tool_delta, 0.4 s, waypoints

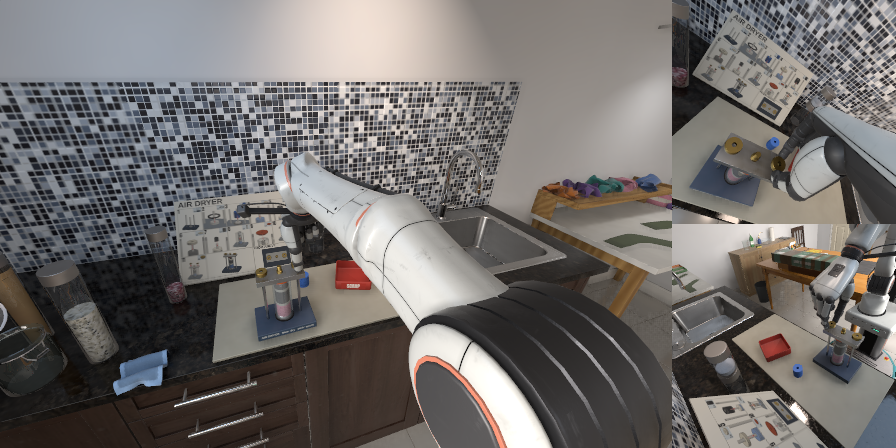R -101 420 603, 2 100 -1, -18 1 98, 10, tips 21 43 176, 22 88 178, 10 62 91, -14 59 80, -30 59 73. Camera 618, 0 46 89, 100 0 0

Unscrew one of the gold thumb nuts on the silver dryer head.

R502501500499501448490t502517495i503483495m500502498r500502500l500500499
